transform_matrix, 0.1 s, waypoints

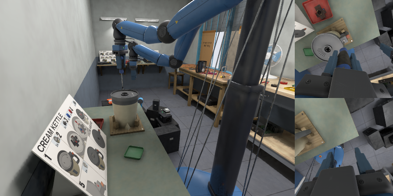R 455 -419 245, 0 0 -100, -14 -99 0, 57. L 534 -230 361, 0 -2 -100, -50 -87 1, 33. Base. Camera 480 739 507, -10 -93 -35, -99 11 1
right matrix: 0.991 -0.135 0.003 0.455 -0.135 -0.991 0.004 -0.419 0.002 -0.004 -1.000 0.245; gripper: 0.057
left matrix: 0.867 -0.498 0.002 0.534 -0.498 -0.867 -0.016 -0.230 0.010 0.013 -1.000 0.361; gripper: 0.033
base: 0.000 0.000 0.000

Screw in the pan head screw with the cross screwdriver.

right matrix: 0.992 -0.126 0.002 0.455 -0.126 -0.992 0.000 -0.419 0.002 0.000 -1.000 0.245
left matrix: 0.867 -0.498 0.002 0.534 -0.498 -0.867 -0.017 -0.230 0.010 0.013 -1.000 0.357; gripper: 0.000
